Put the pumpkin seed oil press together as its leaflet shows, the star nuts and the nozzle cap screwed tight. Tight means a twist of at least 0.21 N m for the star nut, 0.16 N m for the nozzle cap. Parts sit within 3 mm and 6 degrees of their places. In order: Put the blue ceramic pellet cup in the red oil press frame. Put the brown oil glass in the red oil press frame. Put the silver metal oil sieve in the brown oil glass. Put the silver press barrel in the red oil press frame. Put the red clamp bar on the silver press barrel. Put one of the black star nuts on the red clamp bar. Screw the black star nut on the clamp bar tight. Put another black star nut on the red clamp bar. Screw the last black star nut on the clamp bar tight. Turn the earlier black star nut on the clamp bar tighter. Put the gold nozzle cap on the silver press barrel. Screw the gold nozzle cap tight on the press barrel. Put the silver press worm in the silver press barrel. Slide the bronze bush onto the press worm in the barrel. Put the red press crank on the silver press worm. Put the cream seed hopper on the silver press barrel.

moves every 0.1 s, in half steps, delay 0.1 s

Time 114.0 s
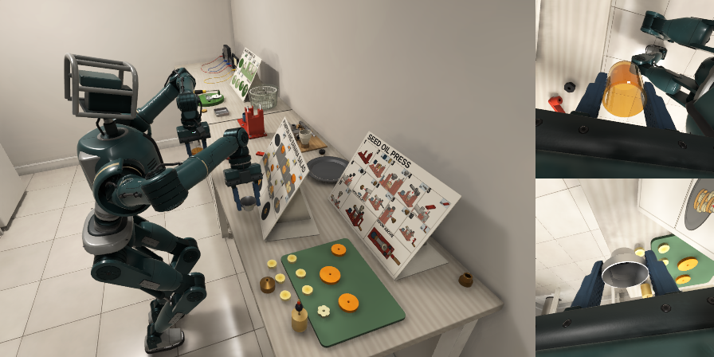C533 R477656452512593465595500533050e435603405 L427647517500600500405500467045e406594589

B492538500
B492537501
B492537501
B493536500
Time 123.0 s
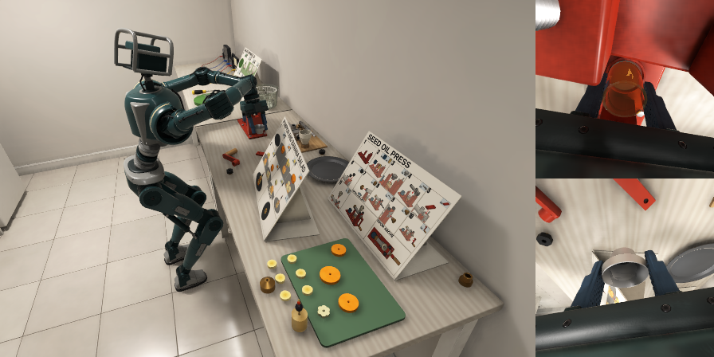C533 R483656586518593467587500549050e451603533 L469684671500600500405500469045e403624707

hold
hold
L500500500500500500517
hold
hold
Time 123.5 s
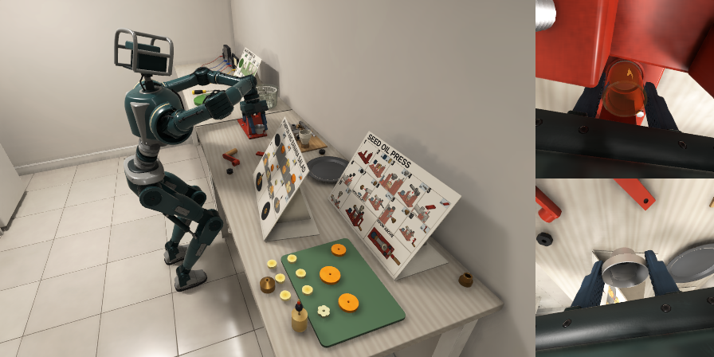C533 R483656586518593467587500549050e451603533 L469684671500600500405500469053e403624707

hold
hold
hold
L500484500e499486498
L501464502
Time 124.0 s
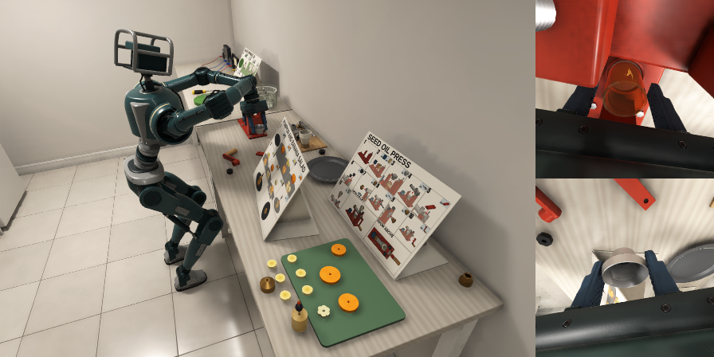C533 R483656586518593467587500549050e451603533 L469684671500600500405500469062e403624707

L500440500
L497424500
L483422500e485458504
L466432498
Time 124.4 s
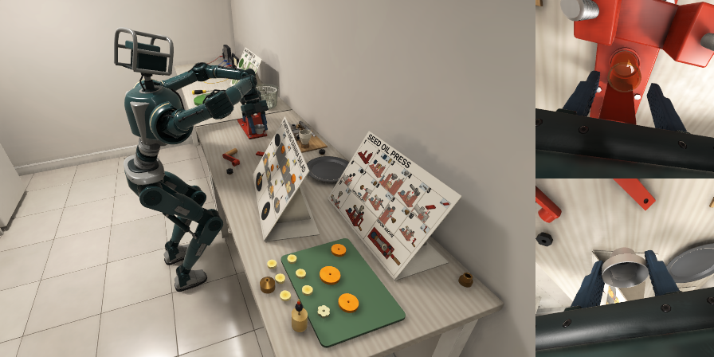C533 R483656586518593467587500549050e451603533 L468669671500600500405500469062e402618706

L450440493
L443448487
L453460490e473472520
L467472492
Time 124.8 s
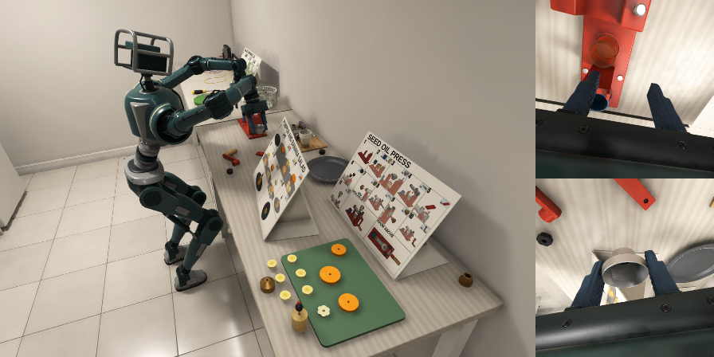C533 R483656586518593467587500549050e451603533 L457657670501600500405501469062e396610711

L482486496
hold
hold
L484498509
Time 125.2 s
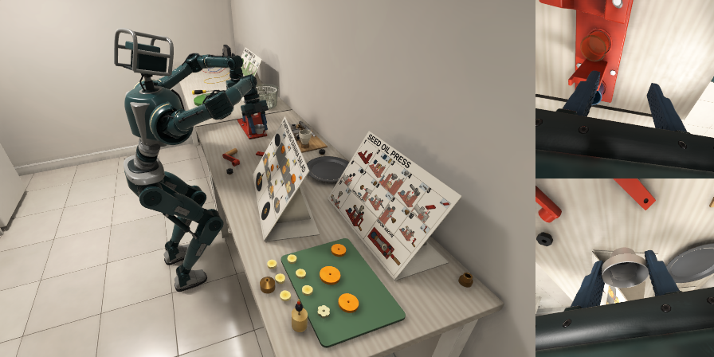C533 R483656586518593467587500549050e451603533 L454654669500600500405501469062e394607713

L467496519
L447494529
R500498503 L433492537e445492553
R496494518500502500500 L427490542
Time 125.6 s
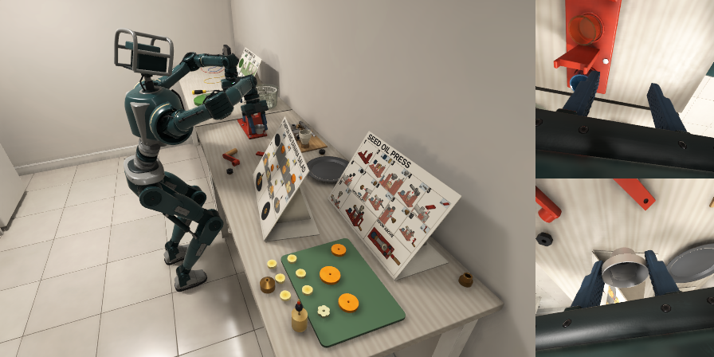C533 R483656586518593467587500549050e451603533 L445653674500600500405501469062e388607719

R490488537500504500500 L425492543
R486480558500506500500 L425492543
R483474575500508500500 L425490543e428498544
R481470582500508500500 L425490543
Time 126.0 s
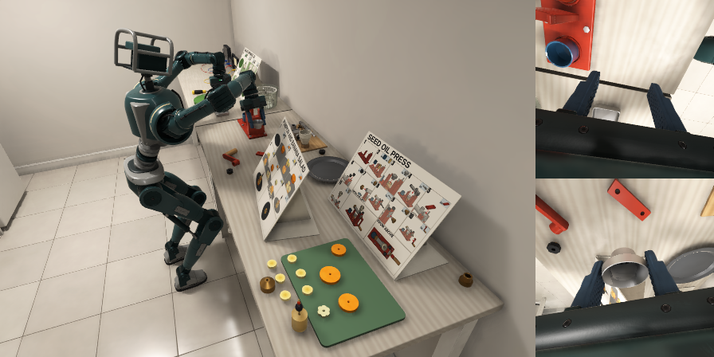C533 R481652596517593466589500546050e453599540 L428651683501600500405501469062e374607731

R479470583500508500500 L425492543
R482472583502508499500e500470580 L427492542
R484472582502508499500 L431492541
R484474582500508500500 L443492535
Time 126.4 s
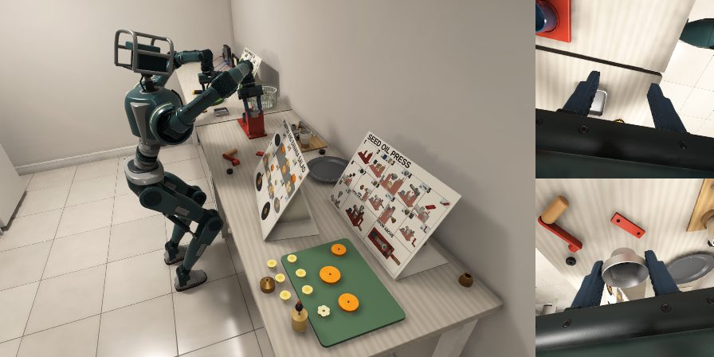C533 R477646615515593465592500540050e454592559 L412649693501600500405501469062e357608739

R484478582500506500500 L460492523
R486486585502506499500 L480496513
R487492587e487496587 L494498505
R491498589500504500500 L500500500
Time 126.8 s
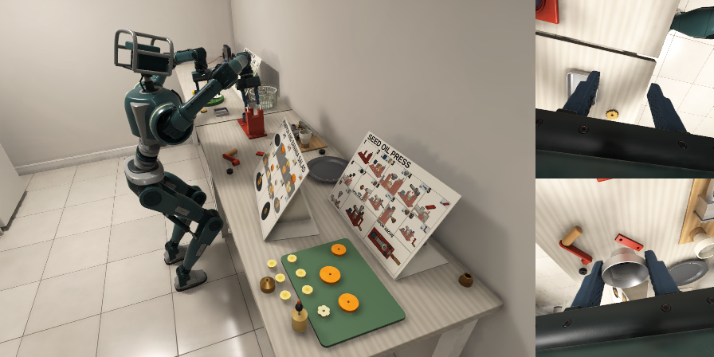C533 R473642634513593465594500535050e453589577 L404648697501600500405501469062e347611743

R493502588500504500500
R492504586500504500500
R492506586
R489514583502502499500
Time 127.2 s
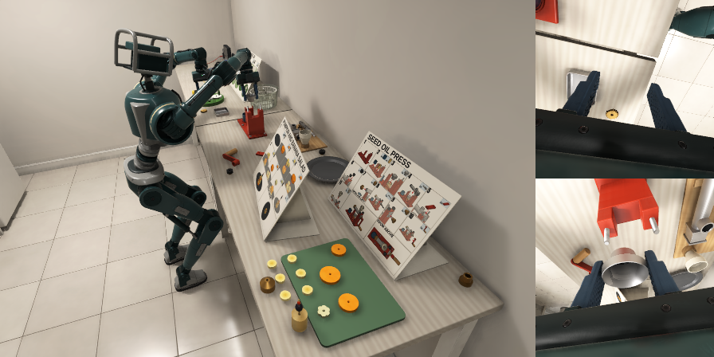C533 R471642654512592464595501532050e450592598 L405648697500600500405500469062e347611743

R487524577502502499500
R489528558
R491526539
R496516518
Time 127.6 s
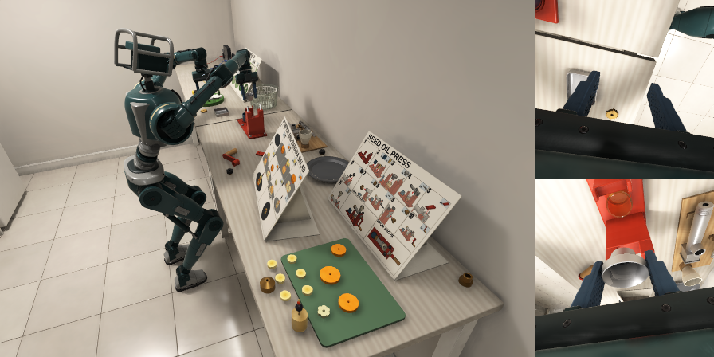C533 R469646668511593464595500531050e444600615 L405648698500600500405500469062e347611743

hold
hold
hold
R500514500
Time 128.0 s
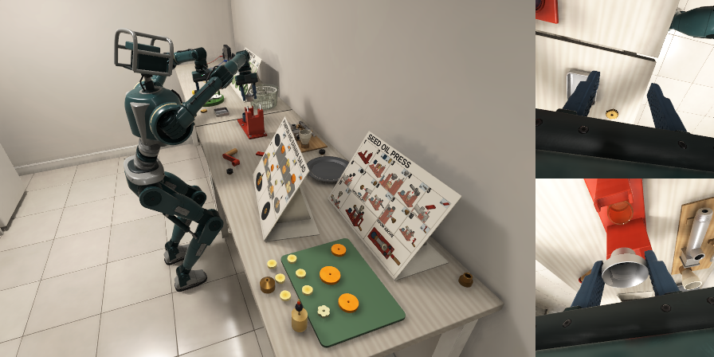C533 R468648670512593464595500531050e443602617 L405648697500600500405500469062e347611743

R500532500
R501552502
R501566502e512518499
R500570500
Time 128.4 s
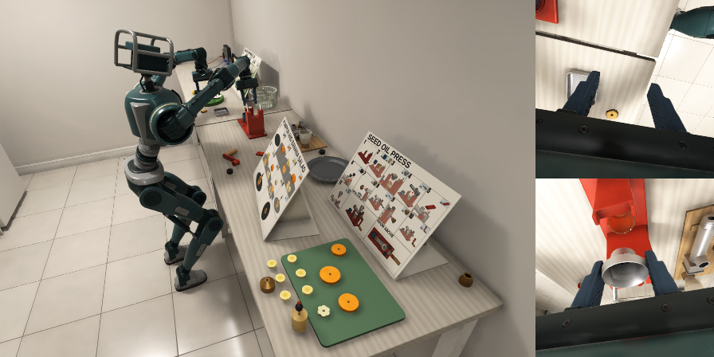C533 R468657670512593464595500531050e445604617 L405648697500600500405500469062e347611743

R502566499
R502554499
R502538499
R502520499
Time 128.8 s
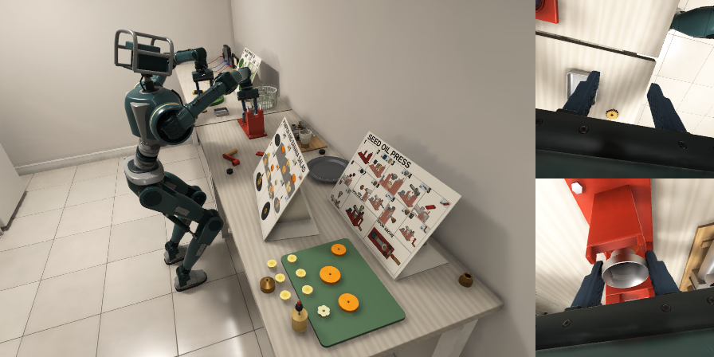C533 R469670670512593464595500531050e448609617 L405648697500600500405500469062e347611743

hold
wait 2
R500502500
R501506502
R500514500
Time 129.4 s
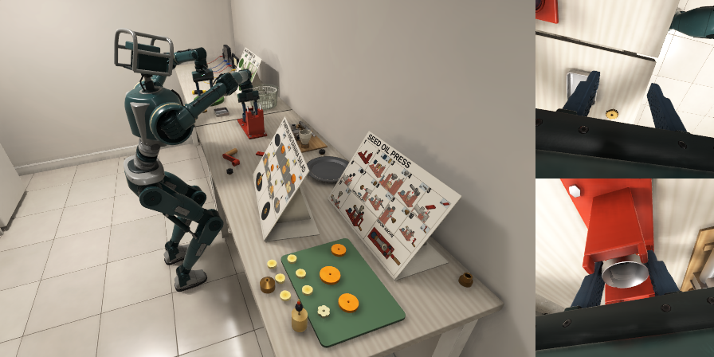C533 R469672670512593464595500531050e448610617 L405648697500600500405500469062e347611743

R500518500
R500518500
R500516500
R500512500
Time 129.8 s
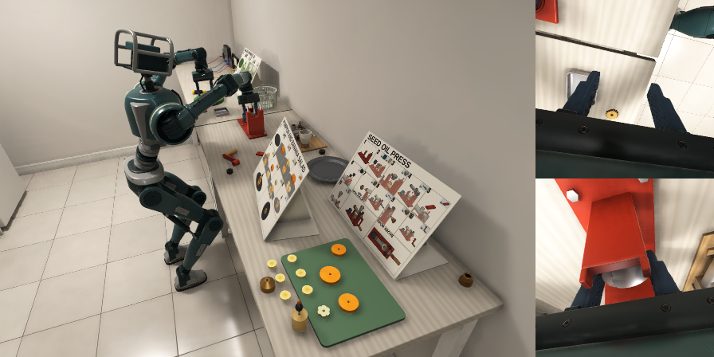C533 R469675670512593464595500531050e449612617 L405648697500600500405500469062e347611743

R500508500
R500506500
hold
hold
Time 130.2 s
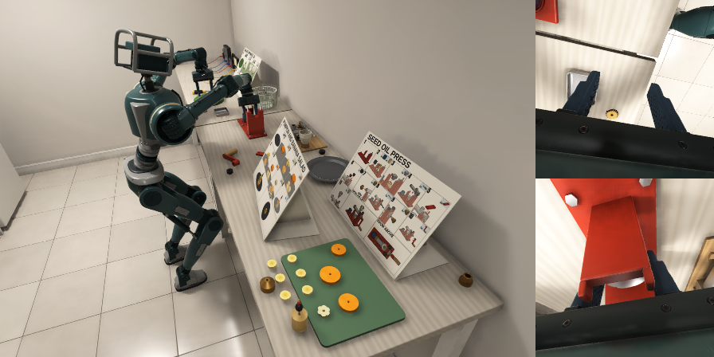C533 R469678670512593464595500531050e449613617 L405648697500600500405500469062e347611743

hold
R500498500500500500516
hold
hold
hold
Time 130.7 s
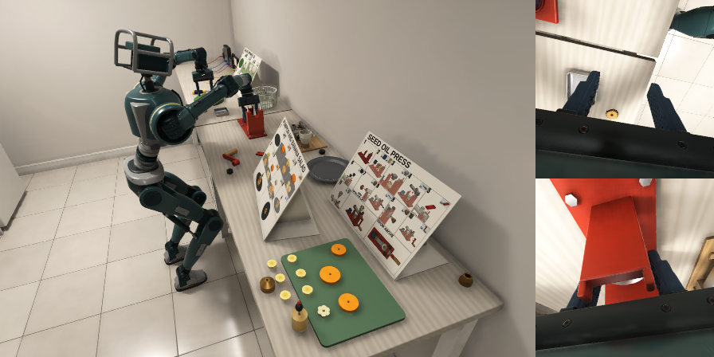C533 R469678670512593464595500531062e449612617 L405648697500600500405500469062e347611743

hold
hold
R500486500
R502466499
R503446498
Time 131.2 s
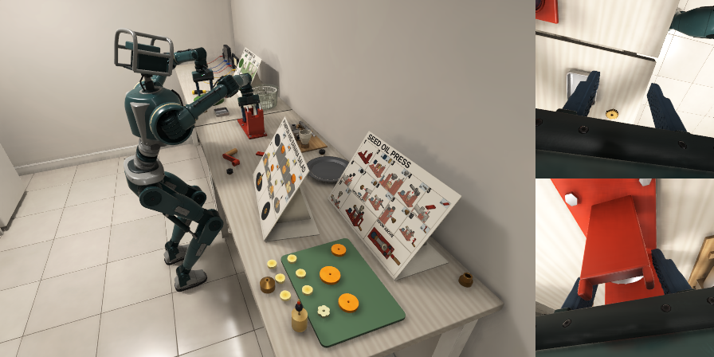C533 R469677670512593464595500531066e449612617 L405648697500600500405500469062e347611743

R503434498503500500500
R504430502507500502500
R506430505510500503500
R512432509514500505500
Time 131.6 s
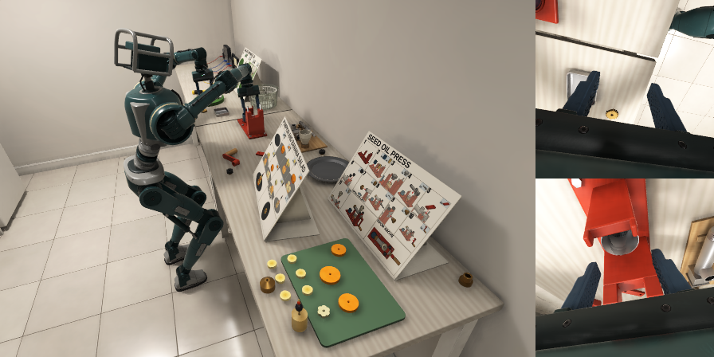C533 R470663670511594467595500532066e448606615 L405648697500600500405500469062e347611743

R514434512518500507500
R513448510515500506500
R509464508511500504500
R504482505
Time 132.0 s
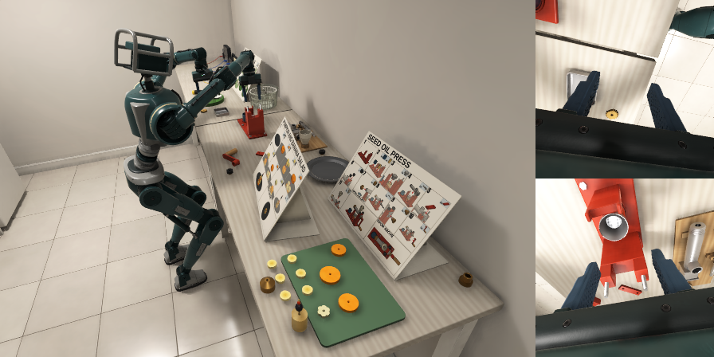C533 R472649672507597478595500531066e447602613 L405648697500600500405500469062e347611743

hold
R500500500
hold
hold
B503495500
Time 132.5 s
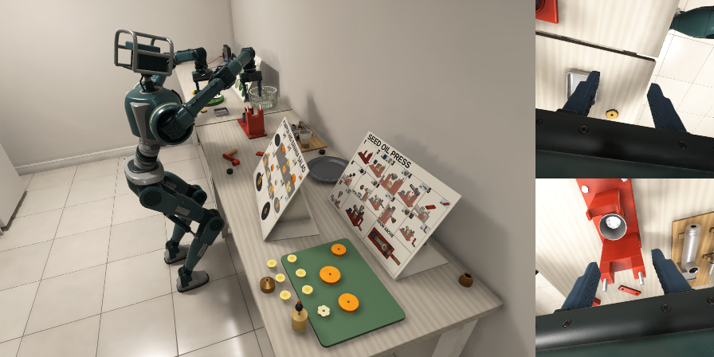C533 R473646673506598480595500531066e447601613 L405648697500600500405500469062e347611743

B508487500
B514480500
B518474500
B520472501
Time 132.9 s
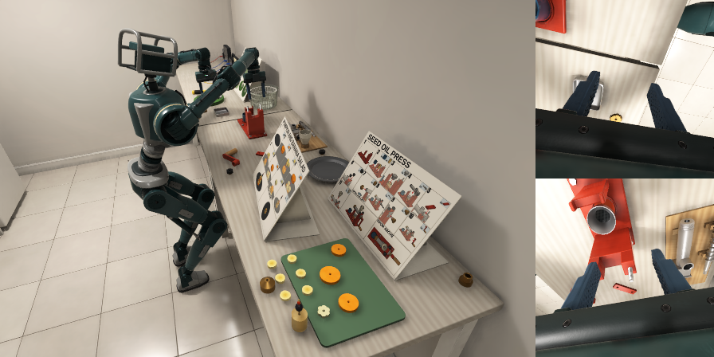C533 R480646669506598480595500531066e452601610 L411648694500600500405500469062e353611740

B519472501
B516476500
B512483500
B507491500
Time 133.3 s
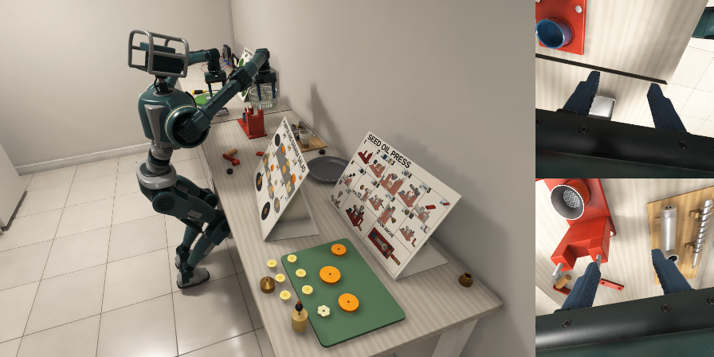C533 R493647663506598480595500532066e465601604 L424648688500600500405500469062e366611733

hold
hold
hold
hold
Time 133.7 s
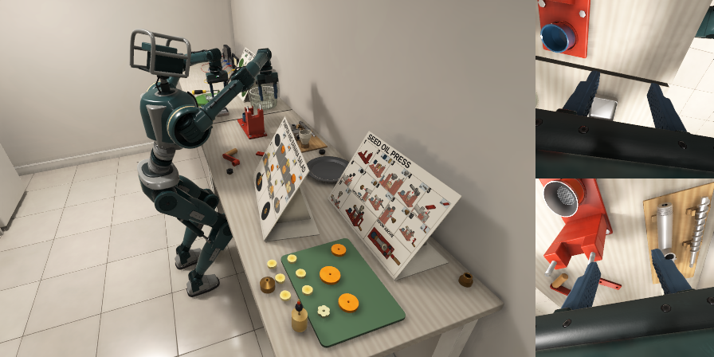C533 R494646663506598480595500532066e468601603 L425648687500600500405500469062e368611732

hold
R502500499502508499500
R505502496502516499500
R511504494504526499500
R512506493506534498500
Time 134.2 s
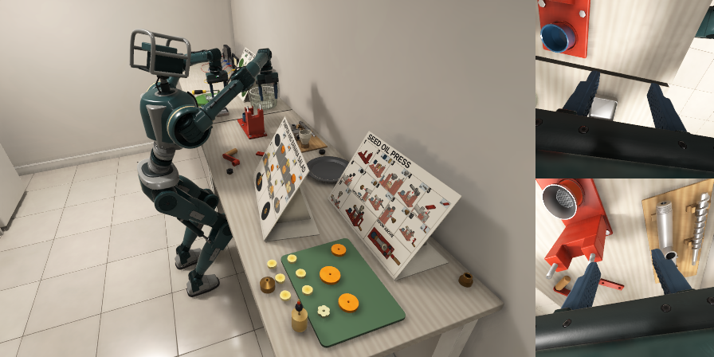C533 R494647662506598480597500526066e468601602 L425648687500600500405500469062e368611732

R512504493506536498500
R512504496506536498500
R512504496506536498500
R512504493506536498500
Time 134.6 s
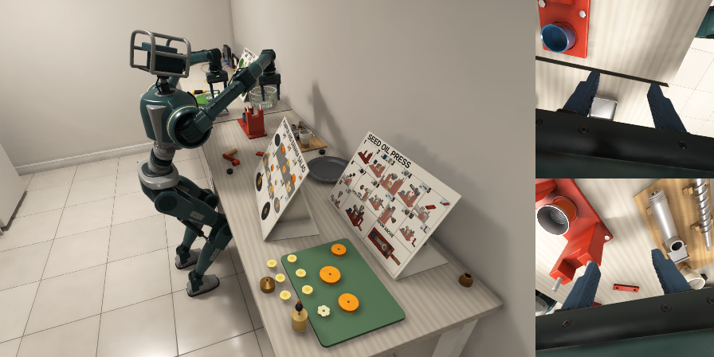C533 R497648661502599484600498499066e470602600 L426648687500600500405500469062e368611732

R512504493506536498500
R514506495505536496500
R514506495505536496500
R512506493506536498500
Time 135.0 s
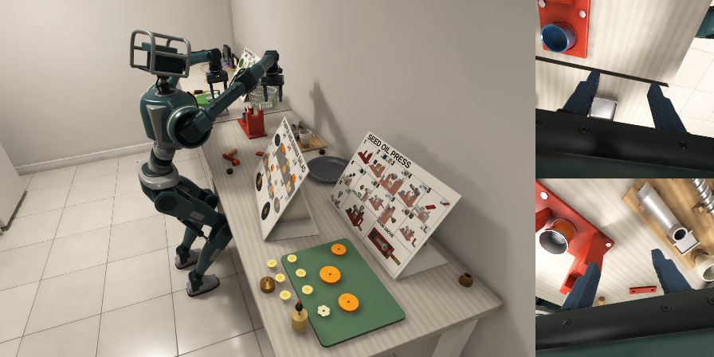C533 R500649660500599488596496471066e472602598 L426648687500600500405500469062e368611732

R514504492506536498500
R515504494506536498500
R514504495506536498500
R512506493504536499500
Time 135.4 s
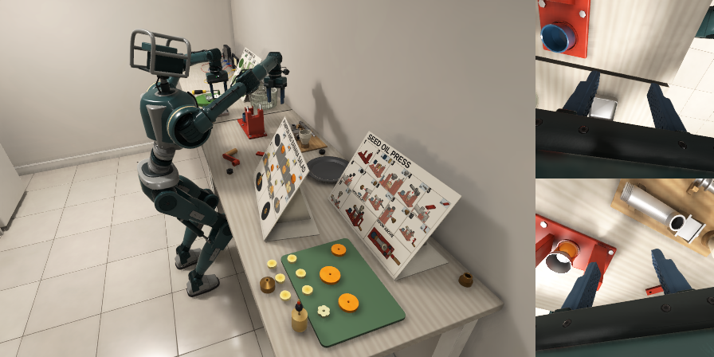C533 R503650658499600492584497445066e474602594 L426648687500600500405500469062e368611732

R512506493503536498500
R514506495503536498500
R514506495503536498500e502492489
R512508493503536498500
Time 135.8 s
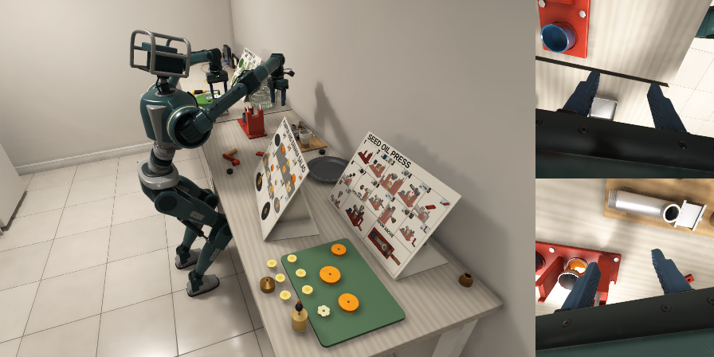C533 R506651657499600496565498424066e475602592 L426648687500600500405500469062e368611732

R511508492503536498500
R513510490504536499503
R513510490502536499500
R514512492502536499500
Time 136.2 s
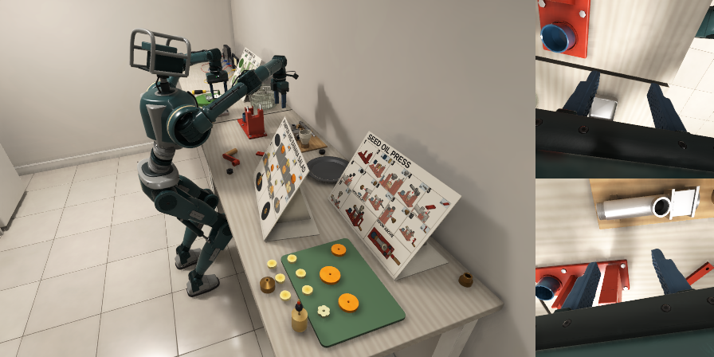C533 R508653656499600499541499409066e476601589 L426648687500600500405500469062e368610732

R512512493502536499500
R511512492502538499497
R511514492500538500500
R513514490500536500500
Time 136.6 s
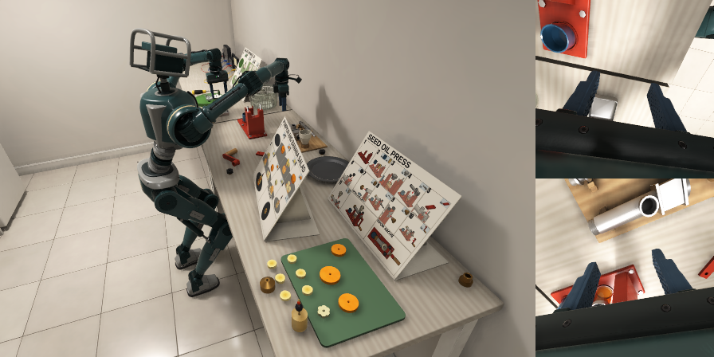C533 R511656654500600500513500401063e477601587 L426648687500600500405500469062e368610732

R514514492500536500500
R514514489500536500500
R513514490500536500500
R513512490500536500503
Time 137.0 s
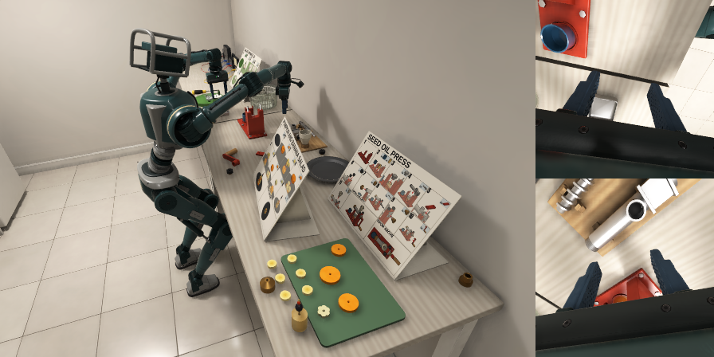C533 R514659652500600500484500401063e478602586 L426648687500600500405500469062e368610732

R513512490500536500500e505512494
R513512490500536500495
R513514490500536500500
R512514489500536500494
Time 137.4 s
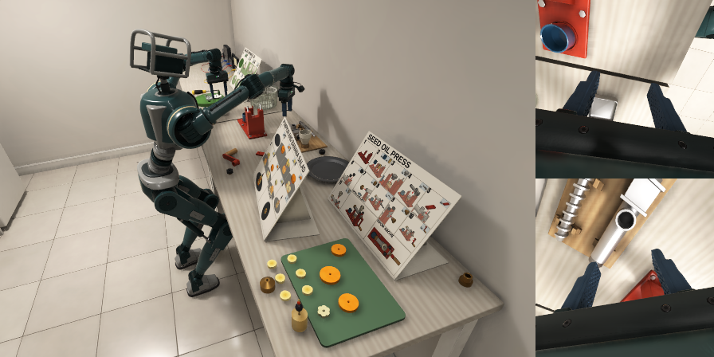C533 R517662650500600500457500410066e479604585 L426648687500600500405500469062e368611732

R512514489500536500500e510510490
R512514489500536500500
R513514490500536500500
R513514490500536500500
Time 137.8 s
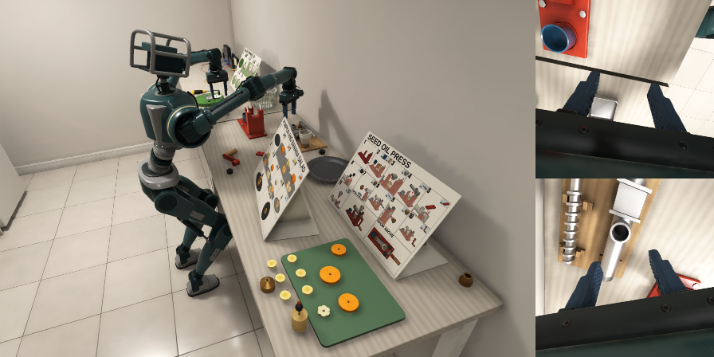C533 R520665648500600500434500425060e481606583 L426648687500600500405500469062e368610732

R511514492500538500500
R511514492500538500503
R511514492500536500500e510516493
R510514490500534500500
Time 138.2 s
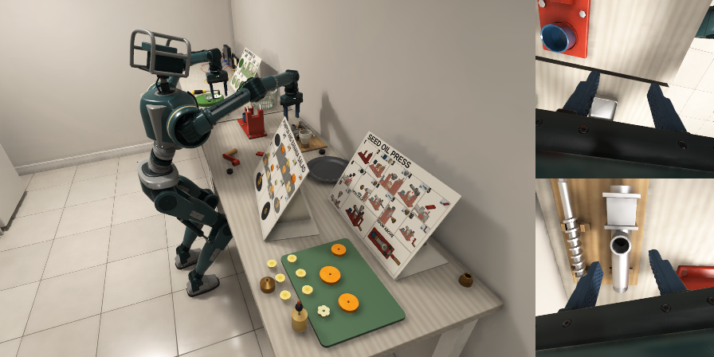C533 R523668646500600500415500447060e481607583 L426648687500600500405500469062e368610732

R508510491500528500496
R506506495500520500500
R503504498500510500500
hold
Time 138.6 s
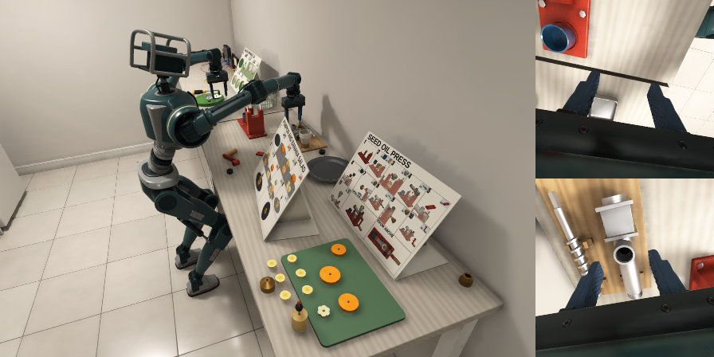C533 R525671644500600500406500467059e483609581 L426648687500600500405500469062e368610732

hold
hold
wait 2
R500512503500500500503
R500526503499500498496
